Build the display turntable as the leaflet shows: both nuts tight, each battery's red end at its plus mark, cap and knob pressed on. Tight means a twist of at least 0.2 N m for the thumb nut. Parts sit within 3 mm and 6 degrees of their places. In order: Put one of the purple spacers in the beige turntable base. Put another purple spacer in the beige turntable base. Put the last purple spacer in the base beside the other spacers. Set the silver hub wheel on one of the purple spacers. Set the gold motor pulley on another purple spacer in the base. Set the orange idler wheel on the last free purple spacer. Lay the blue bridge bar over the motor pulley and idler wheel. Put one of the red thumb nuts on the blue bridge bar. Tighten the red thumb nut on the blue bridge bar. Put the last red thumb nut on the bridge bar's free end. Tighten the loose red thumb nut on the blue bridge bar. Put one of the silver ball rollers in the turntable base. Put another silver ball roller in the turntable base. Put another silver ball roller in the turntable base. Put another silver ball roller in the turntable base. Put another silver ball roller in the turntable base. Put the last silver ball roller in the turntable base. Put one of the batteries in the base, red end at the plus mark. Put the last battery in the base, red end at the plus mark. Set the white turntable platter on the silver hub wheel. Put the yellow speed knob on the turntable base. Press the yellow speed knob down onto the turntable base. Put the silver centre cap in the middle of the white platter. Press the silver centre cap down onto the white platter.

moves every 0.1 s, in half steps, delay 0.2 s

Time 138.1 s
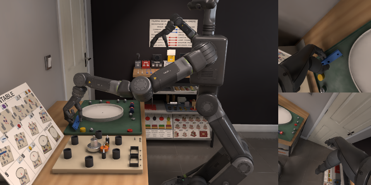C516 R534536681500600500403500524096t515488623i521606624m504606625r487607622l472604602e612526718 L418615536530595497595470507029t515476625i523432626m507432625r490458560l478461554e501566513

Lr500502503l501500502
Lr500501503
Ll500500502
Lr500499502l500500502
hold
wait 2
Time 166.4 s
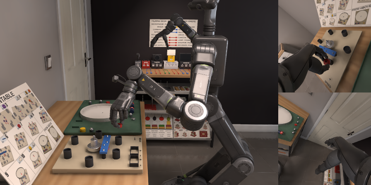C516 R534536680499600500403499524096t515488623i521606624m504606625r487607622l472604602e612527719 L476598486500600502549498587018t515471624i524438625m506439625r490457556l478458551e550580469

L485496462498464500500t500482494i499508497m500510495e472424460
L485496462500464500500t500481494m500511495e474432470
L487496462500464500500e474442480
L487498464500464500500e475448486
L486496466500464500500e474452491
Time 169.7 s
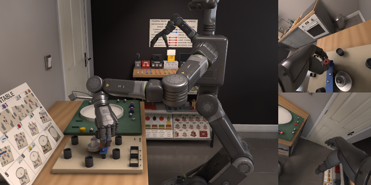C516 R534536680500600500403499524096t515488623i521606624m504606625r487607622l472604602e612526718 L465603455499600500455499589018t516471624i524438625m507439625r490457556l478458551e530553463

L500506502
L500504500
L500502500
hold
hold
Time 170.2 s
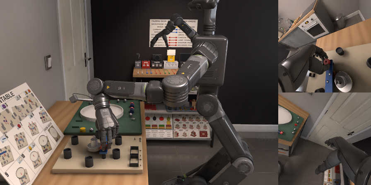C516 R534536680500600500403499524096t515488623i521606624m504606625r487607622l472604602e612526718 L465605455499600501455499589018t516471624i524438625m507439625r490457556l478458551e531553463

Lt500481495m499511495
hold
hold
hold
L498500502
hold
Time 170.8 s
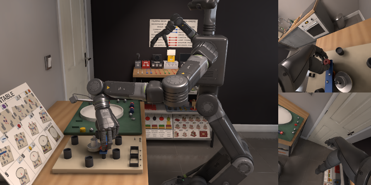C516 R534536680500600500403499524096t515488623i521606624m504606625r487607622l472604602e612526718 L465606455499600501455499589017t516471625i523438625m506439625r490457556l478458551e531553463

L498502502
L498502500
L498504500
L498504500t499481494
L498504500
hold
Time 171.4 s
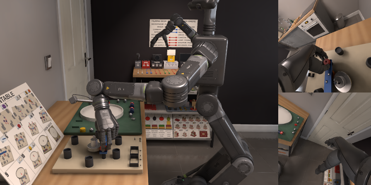C516 R534536680500600500403499524096t515488623i521606624m504606625r487607622l472604602e612526718 L464606455499600501455499589017t516471625i524438625m506439625r490457556l478458551e530554463

hold
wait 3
L498502500500506500500
L500502500500516500500
L500502500500526500500
L500502500500532500500
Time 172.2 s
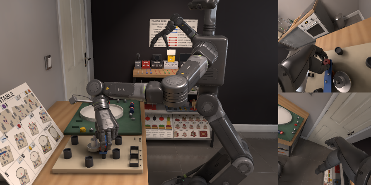C516 R534536680499600500403499524096t515488623i521606624m504606625r487607622l472604602e612526718 L464607455499600501458499591017t515471625i523438625m506439625r490457556l478458551e531553463

L500502500500536500500
L500502500500538500500
L500502500500538500500
L500502500502536500500
L500502500502536500500
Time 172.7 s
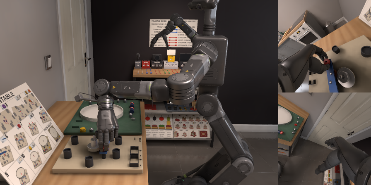C516 R534536680499600500403499524096t515488623i521606624m504606625r487607622l472604602e612526718 L465607455499600501487499599017t515471625i523438625m506439625r490457556l478458551e537548458

L500502500500536500500
L500502500500538500500
L500502498500536500500
L500502500500536500500t498481493
L500502500500536500500
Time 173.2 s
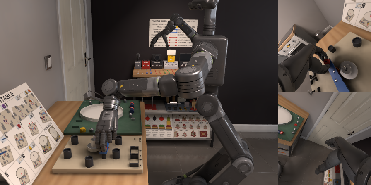C516 R534536680499600500403499524096t515488623i521606624m504606625r487607622l472604602e612526718 L465607455499600502519499598017t516471625i523438625m506439625r490457556l478458551e543540453

L500502500500538500500
L498502500500536498500
L498502500500536498500
L498502500500536500500
L500502500500538500500
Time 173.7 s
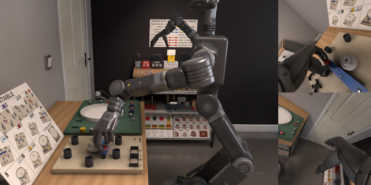C516 R534536680499600500403499524096t515488623i521606624m504606625r487607622l472604602e612526718 L465607454500600501549499587017t515471624i523438625m506439625r490457556l478458551e548532451

L500500500500538500500
L498500500500536500500
L498500500500536500500
L498500500500536500500e514480497
Re494506501 L498500500500536500500
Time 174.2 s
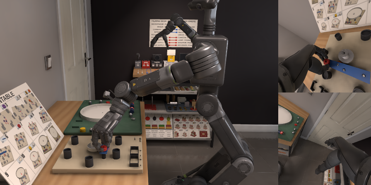C516 R534536680499600500403499524096t515488623i521606624m504606625r487607622l472604602e612526718 L465607454501600501575499567017t514471624i523438625m506439625r490457556l478458551e551523450

L498500500500528500500
L498500500500522500500
hold
hold
hold
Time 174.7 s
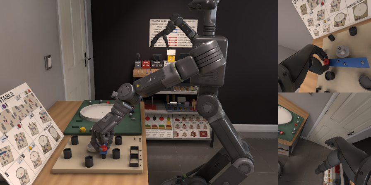C516 R535536680499600500403499524096t515488623i521606624m504606625r487607622l472604602e611527719 L465607454501600501589499545017t514471624i523438625m506439625r490457556l478458551e554520450

L498500502500508500500
L500500502502518500500
L500502502502526500500
L498502502500532500500t501481494i499507498
L498500502500538500500
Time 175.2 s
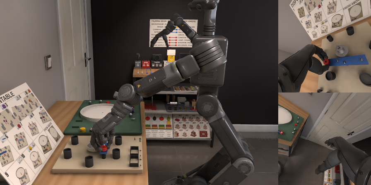C516 R534536680499600500403499524096t515488623i521606624m504606625r487607622l472604602e611527719 L465607454501600501593499538017t514471624i523438625m506439625r490457556l478458551e554519450

L500500502500538498500
L500502502500538500500
L500502500500538500500
L500500500500538500500
L498502500500538498500
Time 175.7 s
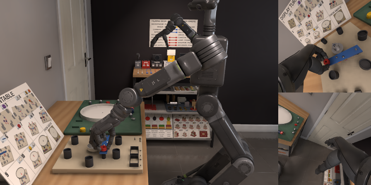C516 R534536680499600500403499524096t515488623i521606624m504606625r487607622l472604602e611527719 L465607454501600501600499506017t515471624i524438625m506439625r490457556l478458551e554517450

L498502502500538500500
L500502502500540500500
L500502502500540500500
L498502502500538498500
L498502502500538498500
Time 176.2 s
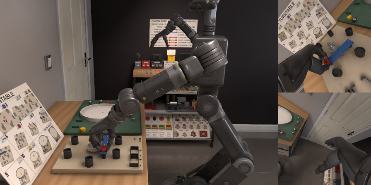C516 R534536680499600500403499524096t515488623i521606624m504606625r487607622l472604602e611527719 L464607454501600500596499472017t515471624i524438625m506439625r490457556l478458551e554523449

L499502504500540500500
L499502504500540500500
L499502504500540500500
L499502504500538500500
L501502504500538498500
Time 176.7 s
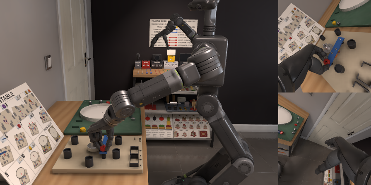C516 R534536680499600500403499524096t515488623i521606624m504606625r487607622l472604602e611527719 L464607454501600500581499442017t515471624i524438625m506440625r490457556l478458551e550529450

L501500504500538498500
L499502504500538498500
L499502504500540498500
L499500504498538498500
L499502504498538500500
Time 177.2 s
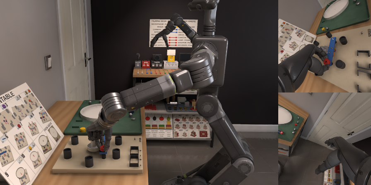C516 R534536680499600501403499524096t515488623i521606624m504606625r487607622l472604602e611527719 L464607454501600500557499418017t515471624i524438625m506440625r490457556l478458551e544537453

L500502502500538500500
L500502502500538498500
L500502502500538498500
L501502504498538498500
L501502504498538498500
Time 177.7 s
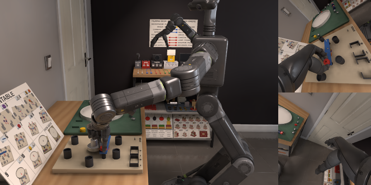C516 R534536680499600501403499524096t515488623i521606624m504606625r487607622l472604602e611527719 L464607454500600499526499404017t515471624i524438625m506440625r490457556l478458551e534544458

L500502502498538498500
L500500502500538498500
L500500502500532498500
L501500504498522498500
L501500504498512498500
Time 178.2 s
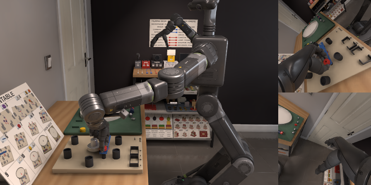C516 R534536680499600501403499524096t515488623i521606624m504606625r487607622l472604602e611527719 L464607454500600500493500400017t515471624i524438625m506440625r490457556l478458551e523546466

hold
hold
hold
Lt499490498i500503499m500505498
Lt500499500i500500501m500501500
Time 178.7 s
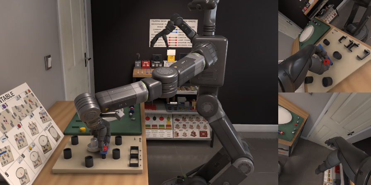C516 R534536680500600501403499524096t515488623i521606624m504606625r487607622l472604602e611527719 L464607454500600499485499401017t515471624i524438625m506440624r490457556l478458551e521546467

Lt500501500i500499500m500499500
Lt500501500i500498500m500498500
L500500500t500501500i500497500m500497500
Lt500502500i500497500m500497500
Lt500508499i500491500m500490500r500501502l500502502
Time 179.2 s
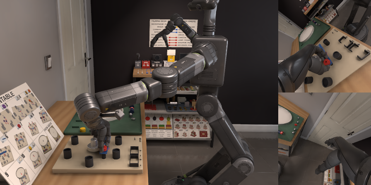C516 R534536680500600500403499524096t515488623i521606624m504606625r487607622l472604602e611527719 L464607454500600499485499401022t515474625i524436625m506438625r490457556l478458551e521546468

Lt500508500i500491500m500489501r500502506l500501503
Lt500504500l501502506
hold
L500498502500494500500m500499500r500500502l500500503
L500496502500484500500r500500502l500500502
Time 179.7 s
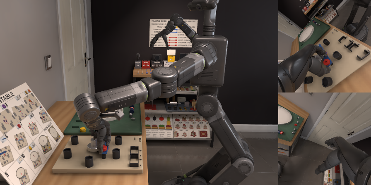C516 R534536680500600500403499524096t515488623i521606624m504606625r487607622l472604602e611527719 L464607454500600499485499401040t515481624i524426625m506426626r490459562l479461557e521546468

L498496500500468500500r500500502l500500502
L500496500500454500500r500500502
L500496500500446500500r500500502
L500494500500444500500e565468457
L498494502500444500500
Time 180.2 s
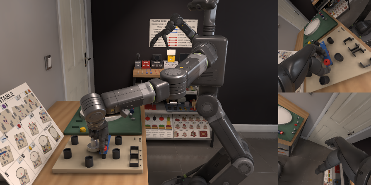C516 R534536680500600500403499524096t515488623i521606624m504606625r487607622l472604602e611527719 L464607454501600499516498401040t515481624i524426625m506426626r490459565l479461559e532545460

L500496502500444502500
L500498502500442502500
L500498500500442502500
L498498502500444500500
L498498502500444500500
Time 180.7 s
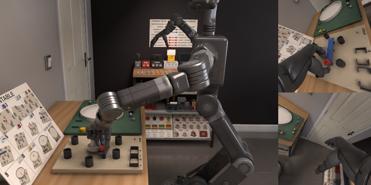C516 R534536680500600501403499524096t515488623i521606624m504606625r487607622l472604602e612527719 L464606454501600499562498422040t515481624i524426625m506426626r490459566l479461559e546534452

L500498502500444502500
L502500500500444502500
L500498500500444500500
L498498500500442498500
L498498500500446500500
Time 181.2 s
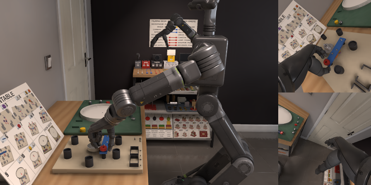C516 R534536680499600501403499524096t515488623i521606624m504606625r487607622l472604602e611527719 L465607454502600500592498462040t515481624i524426625m506426626r490459566l479461559e553523450

L498498500500454502500
L498498502500458500500
L498498502500460500500
L499498504500460500500
L498496502500460500500e502500500
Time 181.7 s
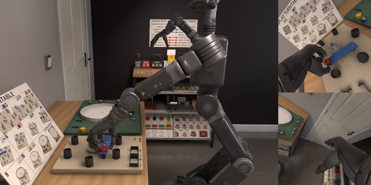C516 R534536680499600501403499524096t515488623i521606624m504606625r487607622l472604602e611527719 L465607454502600501600498502040t515481624i524426625m506426626r490459566l479461559e553515451

L498498500500454500500
L498498500500448500500
L498498500500444500500
L496496501498442500500
L498498500498442500500
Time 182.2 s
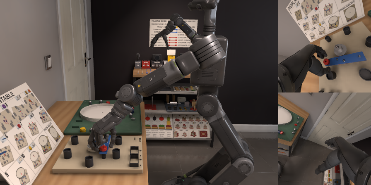C516 R534536680499600501403499524096t515488623i521606624m504606625r487607622l472604602e611527719 L465606454501600502590498543040t515481624i524426625m506426626r490459566l479461559e553518450

L498498500500444500500
L498498502500444500500
L500500502500442500500
L500500502500444500500
L500500502500444498500
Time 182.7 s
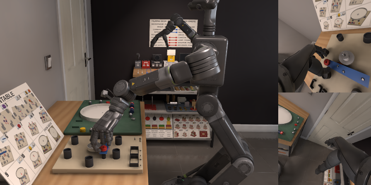C516 R534536680499600500403499524096t515488623i521606624m504606625r487607622l472604602e611527719 L465606455500600502557499582040t515481624i524426625m506426626r490459566l479461559e549529451

L500500502500444498500
L500500500500444498500
L500500500500444498500
L500498502500444498500
L500498502498444498500
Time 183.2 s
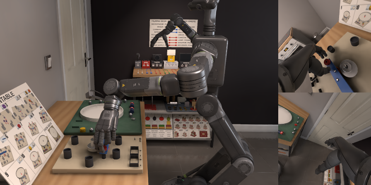C516 R534536680499600500403499524096t515488623i521606624m504606625r487607622l472604602e611527719 L465606455499600502509498600040t515481624i524426625m506426626r490459566l479461559e541545455

L500498502498444500500
L500500502500446500500
L500500502500444500500e461524532
L500502502500444498500e458506528
L498500502500444498500e457478520
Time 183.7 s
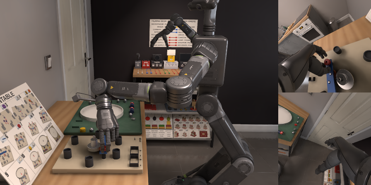C516 R534536680499600500403499524096t515488623i521606624m504606625r487607622l472604602e611527719 L465606455499600502460498592040t515481624i524426625m506426626r490459566l479461559e532555463

L498500502500446500500e458462516
L500498500498444500500e461460518
L500500500500454500500e468472516
L500500502500464500500e476482515
Re496504501 L500498502500480500500
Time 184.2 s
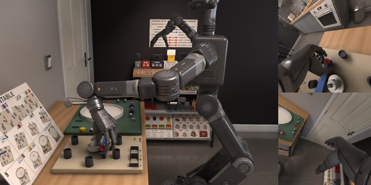C516 R534536680500600501403499524096t515488623i521606624m504606625r487607622l472604602e612527719 L464607455499600500422499562040t515481624i524426625m506426626r490459566l479461559e521548468

L500498500500492500500
hold
hold
hold
Lt500498500i500502500m500502500
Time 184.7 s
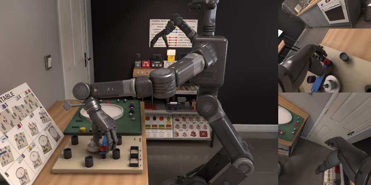C516 R534536680499600500403499524096t515488623i521606624m504606625r487607622l472604602e611527719 L464607455499600500416499555040t515481624i524426625m506426626r490459566l479461559e520547469

Lt500495500i500505500m500505500
Lt500495500i500505500m500505500
Lt500495500i500505500m500505500
Lt500496500i500505500m500505500
Lt500496500i500505500m500505500
Lt500496500i500505500m500506500
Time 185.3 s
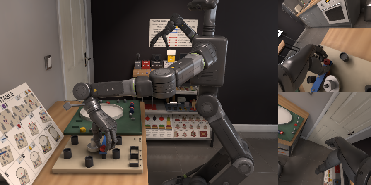C516 R534536680500600500403499524096t515488623i521606624m504606625r487607622l472604602e611527719 L464607455499600500416499555026t515475624i524433626m506433626r490459566l479461559e520548469

Lt500496500i500506500m500506500
Lt500501500i500501500m500506500
Lt501491498i499505498m500504498
L498498502t502479493i498510496m500508495r500500497l500500498
Lt503473491i498512496m500511494
Lt502478493i498510497m500509496r500500497l501500497
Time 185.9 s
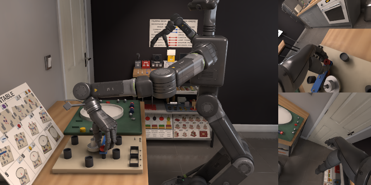C516 R534536680500600500403499524096t515488623i521606624m504606625r487607622l472604602e611527719 L464607455499600500416499555018t515471624i524438625m506439625r490459565l479460559e520548469

Li498511497m499510496r500500497
Li498511496m499510495l501499498
Lr500500497l500500498
hold
Lr500499497l500500498
hold
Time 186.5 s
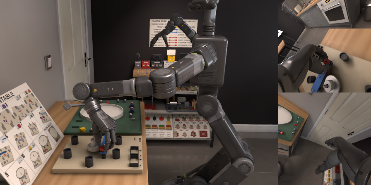C516 R534536680500600501403499524096t515488623i521606624m504606625r487607622l472604602e611527719 L464607455499600500417499555017t515470624i524438625m506439625r490459559l479460554e520548469

Lr500499498l500499498
L500496500500502500500
L500498500500510500500t503479493r499499498l500499498
L502498500500520500500
L502498500500530500500
L500498500500536500500
L500498500500538500500e521484482
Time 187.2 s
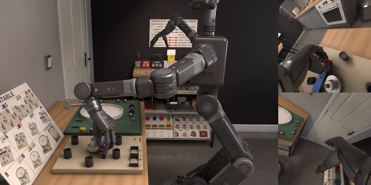C516 R534536680500600500403499524096t515488623i521606624m504606625r487607622l472604602e611527719 L464607455499600501422498563017t516471624i524438625m506439625r490458556l478459551e522547467

L500498500500540500500t501477492i498512496r500499500
L500498498500540500500m500510496
L500498500500540500500t501476491
L500498500500540500500t502475491i497513496m500511496
L498500500500538500500t502473490m499512495
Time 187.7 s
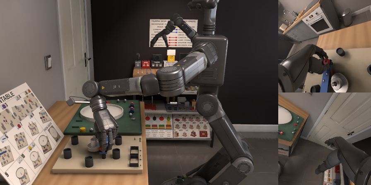C516 R534536680500600500403499524096t515488623i521606624m504606625r487607622l472604602e612526718 L464607455499600501449498586017t516470624i524438625m506439625r490457556l478459551e528544462

L500500500500538500500t502474490i497514495
L500500500500538500500i498514495
L500498500500540500500
L498498500500540500500t502471488i498516494m500513494
L498500500500540500500
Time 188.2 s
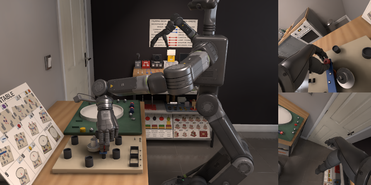C516 R534536680500600500403499524096t515488623i521606624m504606625r487607622l472604602e612526718 L465607455500600501482499598017t516470624i524438625m506439625r490457556l478459551e534540457

L498500500500538500500
L498500500500538502500t501471488
L498500500500540502500
L498500500500540500500
L498500502500540500500
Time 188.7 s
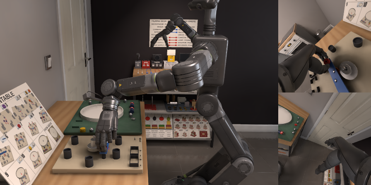C516 R534536680499600500403499524096t515488623i521606624m504606625r487607622l472604602e612526718 L465607455499600501517499599016t516470624i524438625m506439625r490457556l478459551e542536453

L498500502500538500500
L498500502500538500500
L498500502500540500500
L496498503502540500500
L496498503502540500500
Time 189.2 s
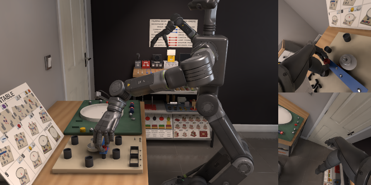C516 R534536680499600500403499524096t515488623i521606624m504606625r487607622l472604602e612526718 L465607455500600501551499586016t515470624i524438625m506439625r490457556l478459551e548531451

L498498502500538500500
L498498502500540500500
L498498502500540500500
L498498502500540500500
L498498502500538500500e518494497
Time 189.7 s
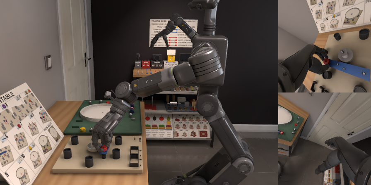C516 R534536680499600501403499524096t515488623i521606624m504606625r487607622l472604602e612526718 L465607454501600501578499563016t515470624i524438625m506439625r490457556l478459551e554526449

L498498502500538500500
L498498502500538500500
L498498502500540500500
L498500502500540500500
L499500504500538500500
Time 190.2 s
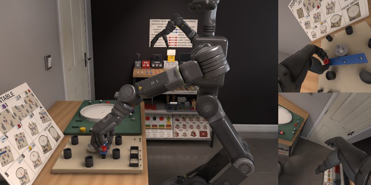C516 R534536680499600501403499524096t515488623i521606624m504606625r487607622l472604602e611527719 L465607454501600501595499532016t515470624i524438625m506439625r490457556l478459551e557524449

L499500504500540500500
L498500502500540500500t504472488m499514493
L498500502500540500500
L498500502500540498500
L498500502500540498500
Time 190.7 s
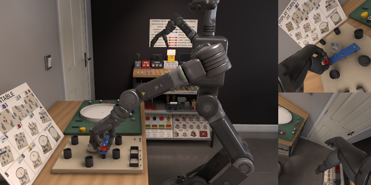C516 R534536680499600501403499524096t515488623i521606624m504606625r487607622l472604602e611527719 L465607454501600500600499498016t515470624i524438625m505439625r490457556l478459551e557524449

L499500504500540500500
L499498504500540500500
L499498504500540500500
L499498504500540500500
L499500504500540500500
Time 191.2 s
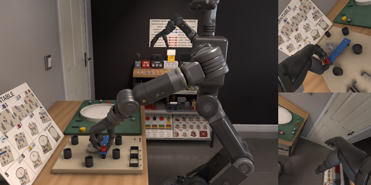C516 R534536680499600501403499524096t515488623i521606624m504606625r487607622l472604602e611527719 L465607454501600500593499463016t516470624i524438625m505439625r490457556l478459551e555527449

L499500504500540500500
L501498506500540500500
L501498506500540500500
L501500504500540498500
L501498504498540498500
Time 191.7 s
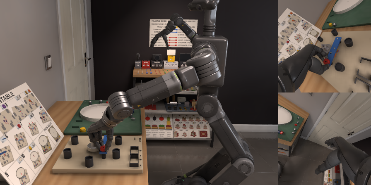C516 R534536680499600501403499524096t515488623i521606624m504606625r487607622l472604602e611527719 L464607454501600500574499433016t515470624i524438625m505439625r490457556l478459551e549531451

L501500504498540498500
L501500504500540500500e460514516
L501500504500540500500
L501500504500540498500t502471489
L501500504498540498500
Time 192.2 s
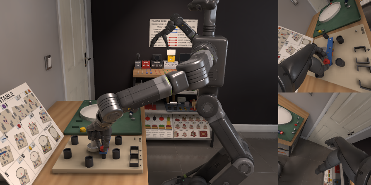C516 R534536680499600501403499524096t515488623i521606624m504606625r487607622l472604602e612526718 L464607454500600500546500411016t515470624i524438625m505440625r490457556l478459551e540536454

L501500504498540498500
L501500504498540498500
L501500504500540498500i497514495m501512495
L501500504500540498500
L501500504498536498500
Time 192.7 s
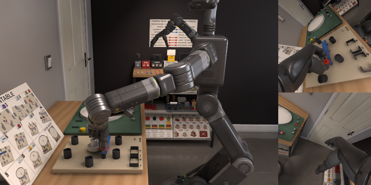C516 R534536680499600501403499524096t515488623i521606624m504606625r487607622l472604602e612526718 L464607454500600499511499401016t515471624i524439625m505440624r490457556l478459551e528541461

L500498502498530498500
L502498502498520498500
hold
hold
hold
